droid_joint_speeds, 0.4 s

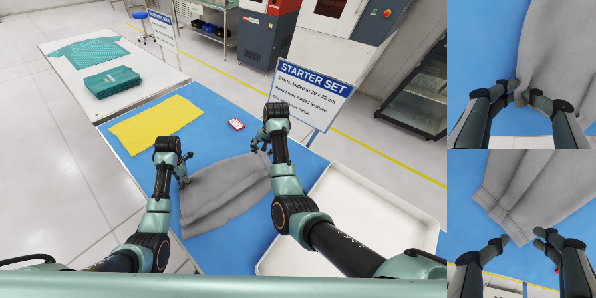R joints 34 -10 78 -10 -107 -71, 596 -168 115, 9 -1 -100, 30 95 1, 39, tips 0 -29 146, 12 28 147, -12 28 147. L joints 15 -7 92 -4 -109 49, 482 185 35, -5 -5 -100, -66 -75 7, 2, tips 0 9 143, 12 -11 145, -12 -11 145. Torso joints 759. Base. Head 1 51. Camera 130 2 714, 62 1 -78, 2 -100 0

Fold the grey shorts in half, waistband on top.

[0.16, 0.04, -0.38, 0.08, 0.11, 0.70, 0.66, 0.000, -0.003, 0.000, 0.000, 0.003, 0.000, 0.000, 0.005, 0.000, 0.00, 0.00, 0.00, 0.00, 0.00, 0.00, 1.00, 0.000, 0.000, 0.000, 0.000, 0.000, 0.000, 0.000, 0.000, 0.000, 0.000, 0.000, 0.000, 0.000, 0.00, 0.00]
